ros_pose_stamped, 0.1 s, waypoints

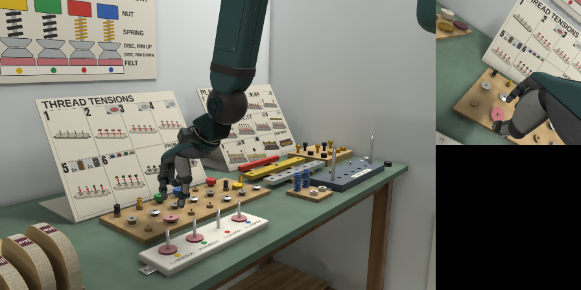R 616 122 71, 2 15 -99, 100 -2 1, 27, tips 15 18 124, 15 76 125, 6 43 74. Camera -18 574 341, 72 -66 -20, -68 -74 0
pose: {position: {x: 0.6160, y: 0.1218, z: 0.0709}, orientation: {x: -0.712, y: -0.698, z: -0.060, w: 0.049}}
gripper: {position: 0.0269}
thumb: {thumb_x: 0.0151, thumb_y: 0.0180, thumb_z: 0.1239}
index: {index_x: 0.0151, index_y: 0.0763, index_z: 0.1254}
middle: {middle_x: 0.0061, middle_y: 0.0435, middle_z: 0.0741}

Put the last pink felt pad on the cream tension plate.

pose: {position: {x: 0.6245, y: 0.1177, z: 0.0567}, orientation: {x: -0.712, y: -0.698, z: -0.062, w: 0.048}}
gripper: {position: 0.0275}
thumb: {thumb_x: 0.0143, thumb_y: 0.0177, thumb_z: 0.1239}
index: {index_x: 0.0151, index_y: 0.0757, index_z: 0.1254}
middle: {middle_x: 0.0061, middle_y: 0.0436, middle_z: 0.0736}
